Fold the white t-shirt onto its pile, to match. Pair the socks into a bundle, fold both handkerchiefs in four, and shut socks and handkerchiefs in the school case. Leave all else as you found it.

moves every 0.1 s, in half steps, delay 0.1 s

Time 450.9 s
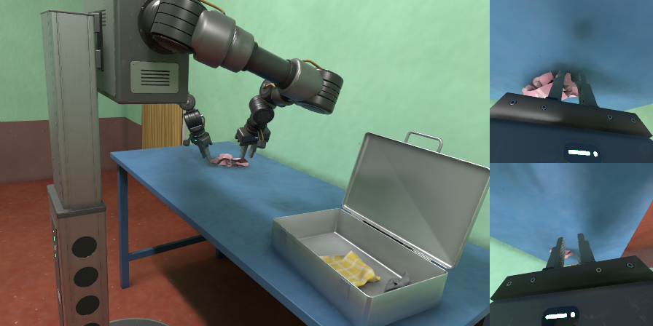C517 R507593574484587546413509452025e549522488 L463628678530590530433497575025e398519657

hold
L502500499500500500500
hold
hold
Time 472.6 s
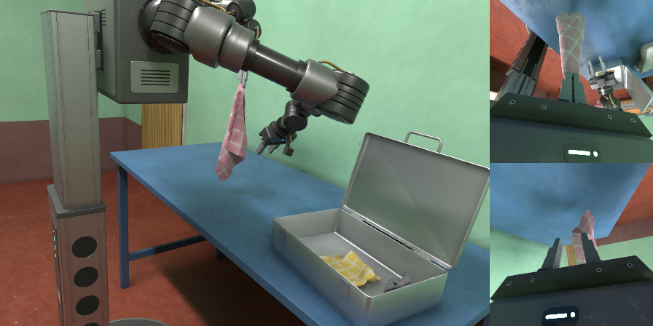C517 R522583559465571561414501449036e554521456 L499533592495591458597494476001e443461643

hold
hold
hold
hold
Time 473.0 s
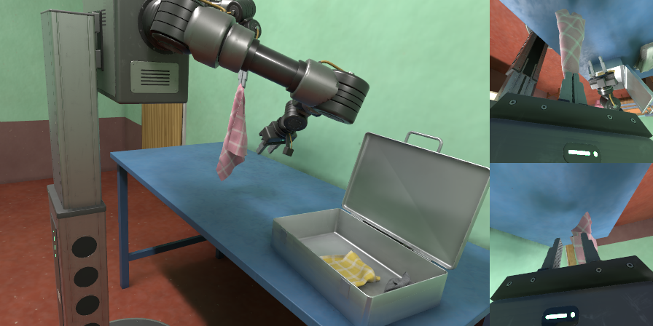C517 R522583559465571561414501449036e554521456 L499533592495591458597494476001e443461643

hold
hold
hold
hold
hold
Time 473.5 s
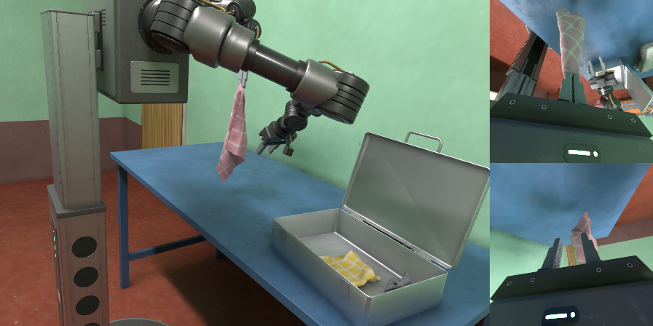C517 R522583559465571561414501449036e554521456 L499533592495591458597494476001e443461643

hold
hold
hold
hold
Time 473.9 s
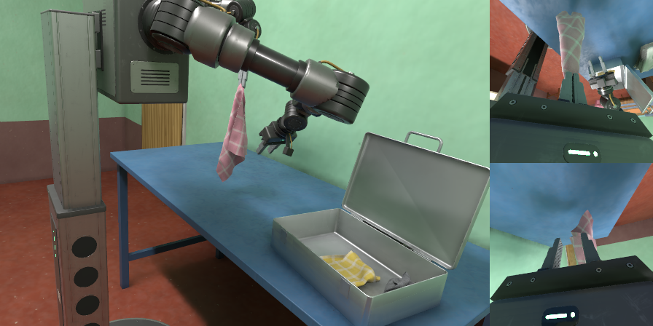C517 R522583559465571561414501449036e554521456 L499533592495591458597494476001e443461643

hold
hold
hold
hold
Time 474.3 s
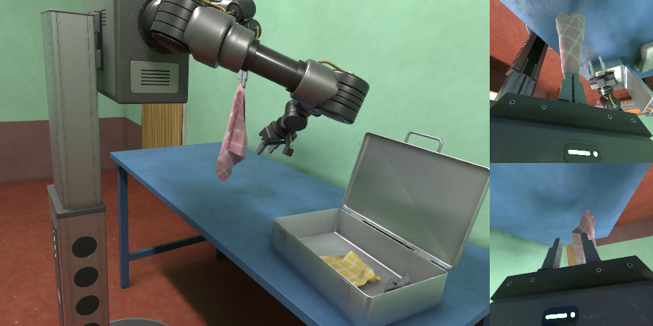C517 R522583559465571561414501449036e554521456 L499533592495591458597494476001e443461643

hold
hold
hold
hold
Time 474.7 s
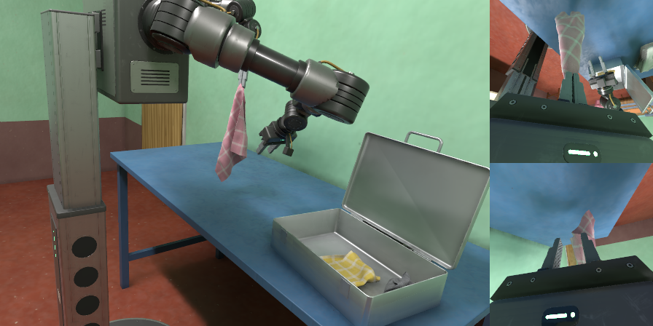C517 R522583559465571561414501449036e554521456 L499533592495591458597494476001e443461643

hold
hold
hold
hold
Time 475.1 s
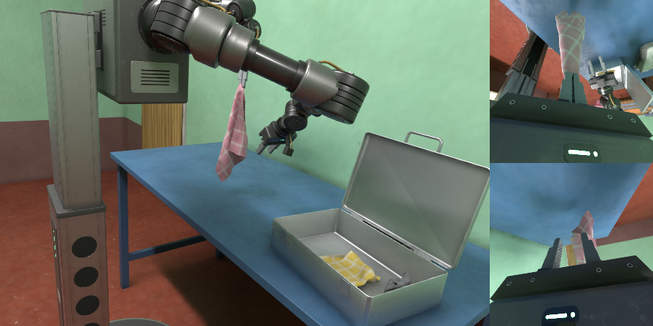C517 R522583559465571561414501449036e554521456 L499533592495591458597494476001e443461643

hold
hold
hold
hold
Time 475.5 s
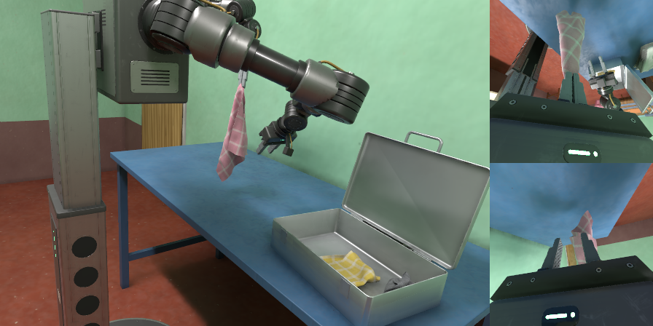C517 R522583559465571561414501449036e554521456 L499533592495591458597494476001e443461643

hold
hold
L497502497500492500500
L496504493502484499500
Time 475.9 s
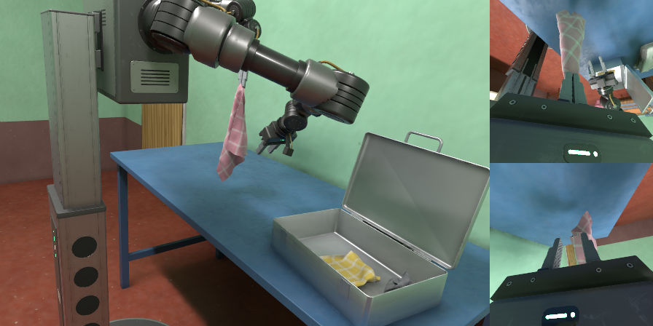C517 R522583559465571561414501449036e554521456 L499533592496591458597494478001e443462644

L494504494504480499500
L494504496504478501500
L494504494503478501500
L494504494503480501500
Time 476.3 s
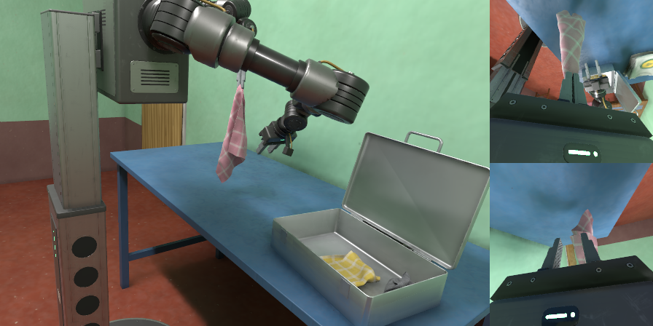C517 R522583559465571561414501449036e554521456 L498534591501592460599495491001e441463646

L494506494502480499500
L496504493502478499500
L494504494500478500500
L494504494500478500500
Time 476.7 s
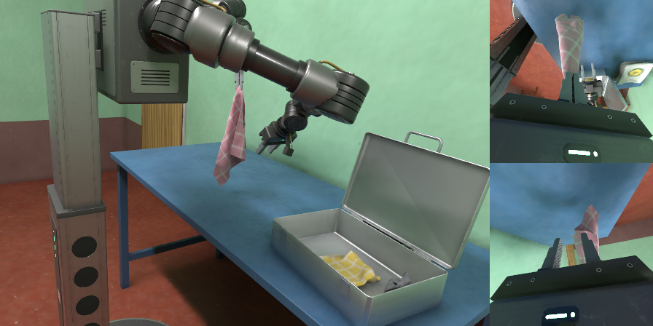C517 R522583559465571561414501449036e554521456 L497535589508592463600495507001e438465647

L494504494500478500500
L496504493500478500500
L496506493500480500500
L494506494500480500500
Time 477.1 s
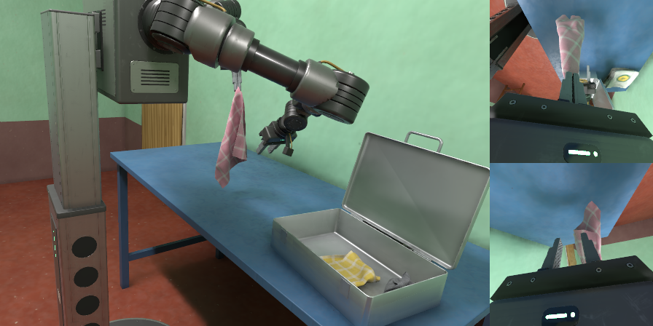C517 R522583559465571561414501449036e554521456 L495536588514592464597495523001e436467649

L494504494499478498500
L494504494499478498500
L494504494499478498500e492496503
L494504494499478498500
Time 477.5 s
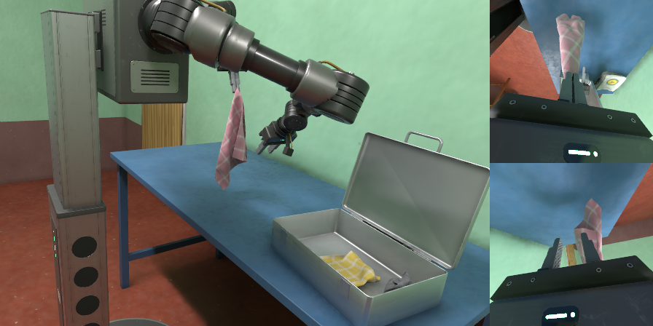C517 R522583559465571561414501449036e554521456 L494537586521592467591494540001e434468650

L496504495497478499500
L496504493497480499500
L494504494497480499500
L494504494497478499500
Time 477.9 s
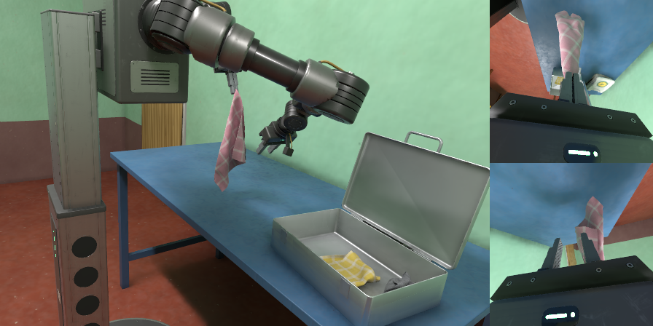C517 R522583559465571561414501449036e554521456 L493538585527591470584493554001e433468651

L494504494497478499500
L494504496497480499500
L497504497497488499500
hold
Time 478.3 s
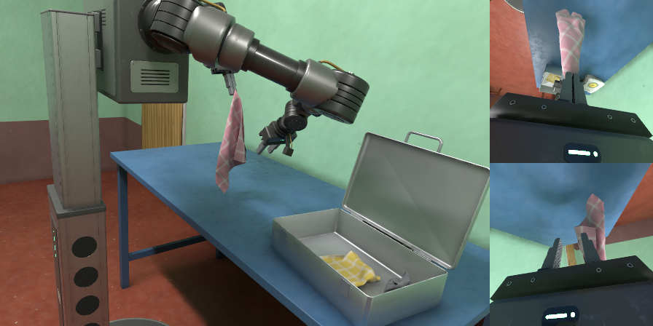C517 R522583559465571561414501449036e554521456 L492539584532591472576494565001e433469651

hold
hold
hold
hold
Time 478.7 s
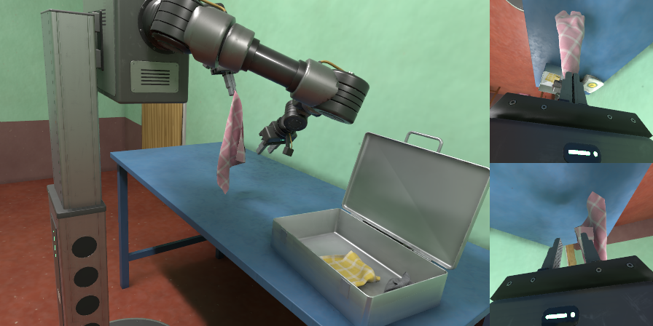C517 R522583559465571561414501449036e554521456 L492539584532591472576494565001e433469652

hold
hold
hold
hold
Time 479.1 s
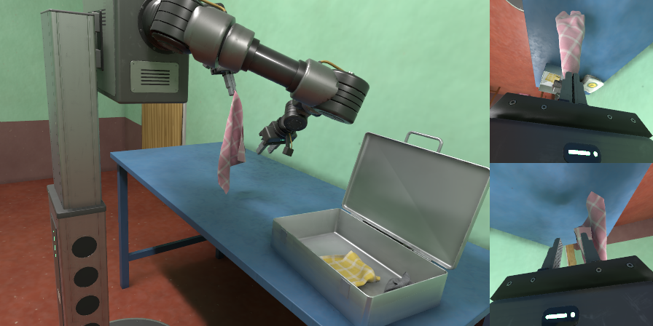C517 R522583559465571561414501449036e554521456 L492539584532591472576494565001e433469652

hold
hold
hold
hold
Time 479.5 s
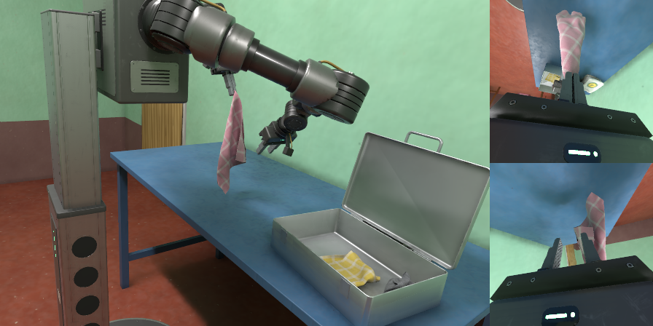C517 R522583559465571561414501449036e554521456 L492539584532591472576494565001e433469652

hold
hold
hold
hold
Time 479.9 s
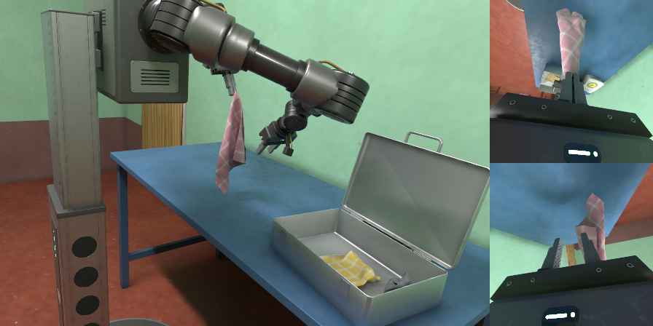C517 R522583559465571561414501449036e554521456 L492539584532591472576494565001e433469652

hold
hold
R500500500500502500503 L500500500500498500500
R498500501500508500500 L504500501501490502500
R494500502497514499500e500500500 L508498504501482504500
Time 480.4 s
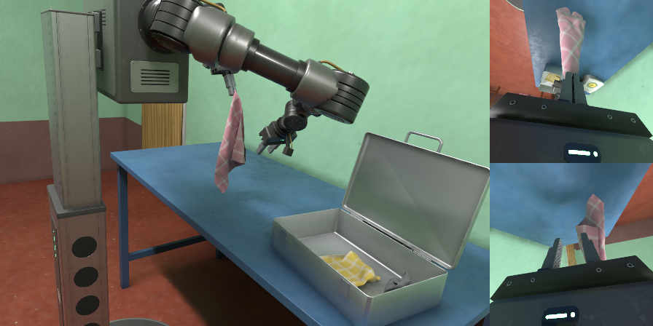C517 R522583559465571561414501449036e554521456 L492539584532591472576494565001e433469652

R494500502497518499495 L509498503501478504500
R494500502499518498494 L509500503503478501500
R492502503499518498500 L510500505503478501500
R495500504500518500500 L510498505501476502500
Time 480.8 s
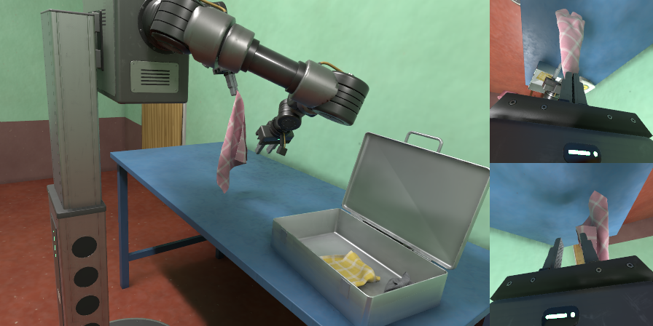C517 R520583559474572564408502461033e554522455 L494539585534592479564494577001e437467649

R494500502500518500500 L510498505501476502500
R494500502500518500500 L509500503503478501500
R494500502502520499500 L509500503503478501500
R492500503502520499503 L509500503501476502500
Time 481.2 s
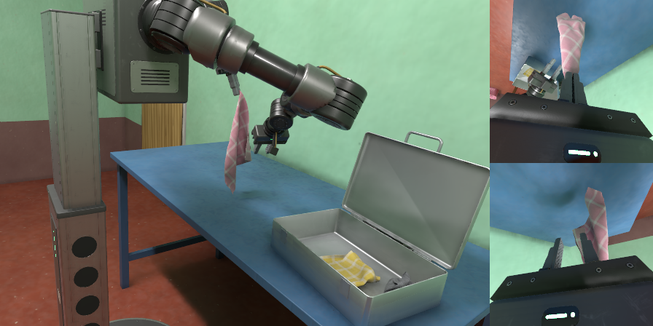C517 R519583560482572567404501472033e553524455 L496539586535592484552494585001e439466647

R492502503502518499500 L509500503500476500500
R495500504502518499497 L508500506502478499500
R495500504502518499500 L508500506502478499500
R492500503504518501493 L510498505500478500500e514484485
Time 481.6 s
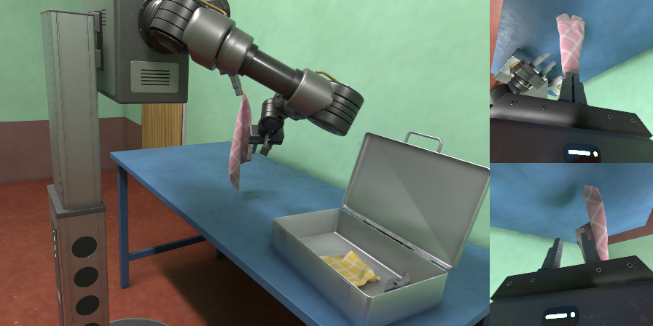C517 R518583561492571570401502486036e551528455 L498539587537592491537494593001e443464644

R492502503504518501500 L509498503499478498500
R494500502504518501500 L509498503501478497500
R494500502504518501500e492516503 L509500503501476497500e517478482
R494500502506518500500 L510500505499476498500e513468477
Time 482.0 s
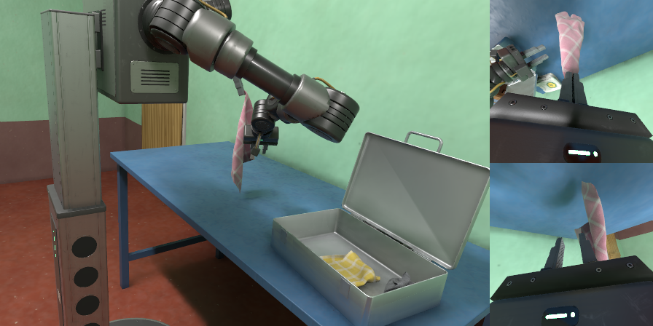C517 R517583561501569572400502500029e550532455 L500539588539592498521494598001e446461641

R492502503506518500500 L510500505499478496500e511472477
R494500502506518500497 L509500503501478496500e515484482
R494500502507516502507 L508498504501478496500
R494500502507516502500 L509498503499480496500
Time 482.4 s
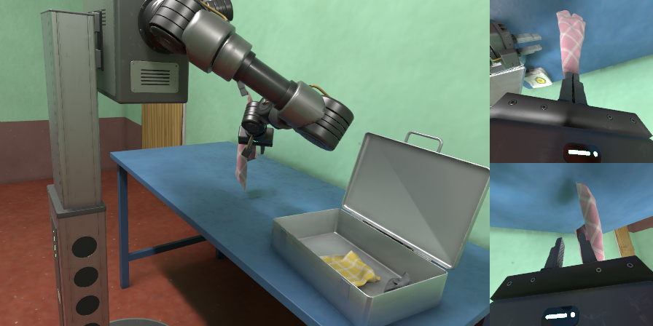C517 R516584562511566574401501513029e547537455 L502539589541591504504493600001e449456637

R496500501504510501500 L507500502499486498500
R498500501502504499500
hold
hold
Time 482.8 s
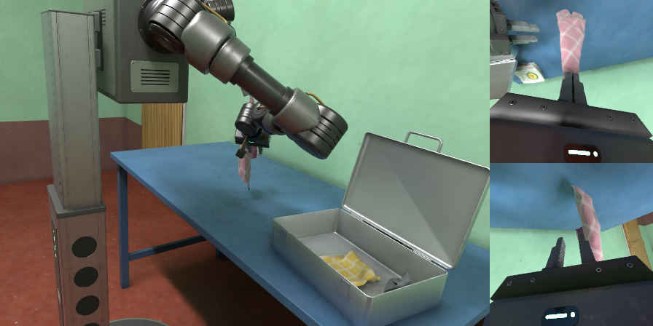C517 R515584562516564575402500521026e544541454 L504539589542591509493494600001e452455634

hold
hold
hold
R500500500
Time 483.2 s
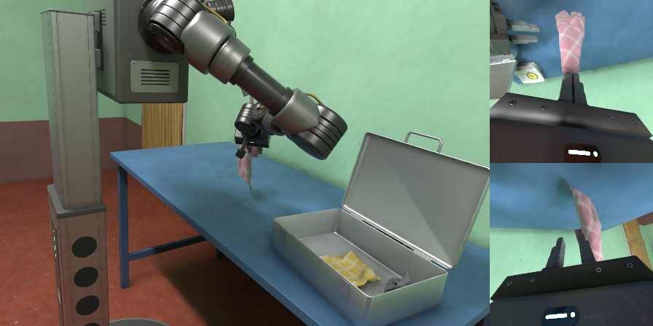C517 R515584562516564575402500521026e544541454 L504539589542591508494494600001e452455634

hold
hold
hold
hold
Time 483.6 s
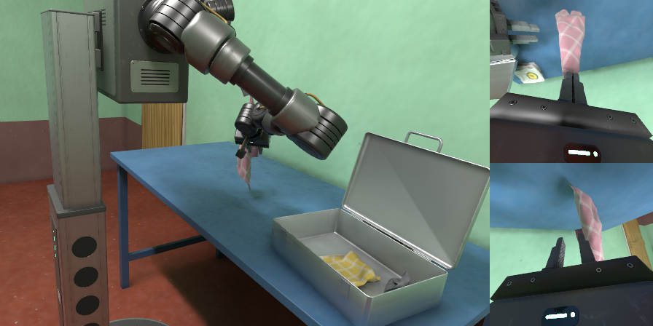C517 R515584562516564575402500521026e544541454 L504539589542591508494494600001e452455634

hold
hold
hold
hold
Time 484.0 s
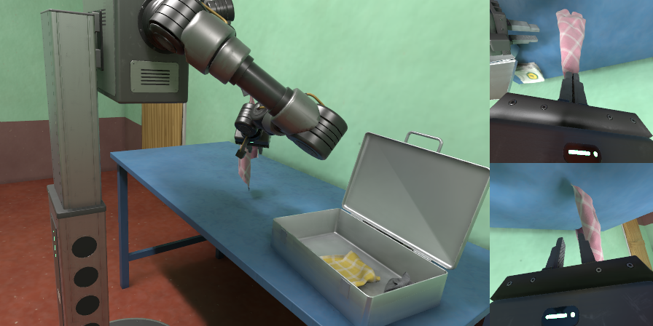C517 R515584562516564575402500521026e544541454 L504539589542591508494494600001e452455634

hold
hold
hold
hold
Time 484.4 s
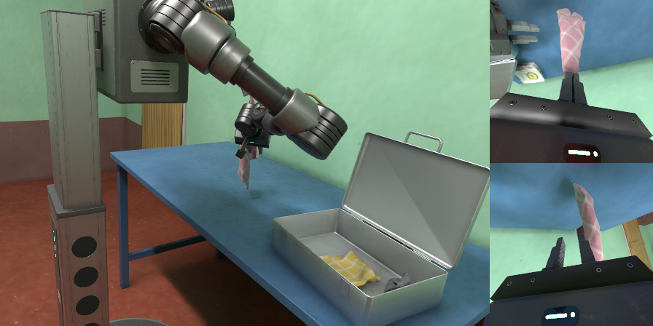C517 R515584562516564575402500521026e544541454 L504539589542591508494494600001e452455634

hold
hold
R499502503500502500503
R496508514500508500500
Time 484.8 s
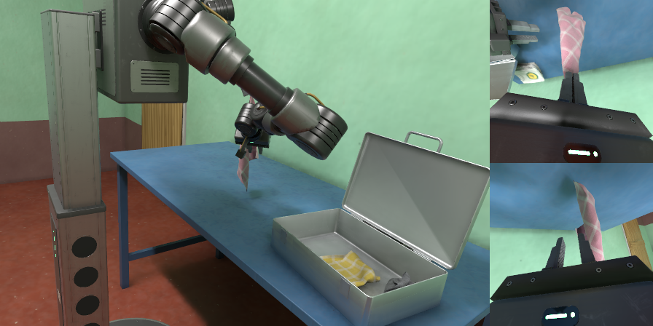C517 R515584562516564575402500521026e544541454 L504539589542591508494494600001e452455634

R492514528498512501500
R493518536498514501497
R495516537500514500500 L499500503
R496516533500512500500
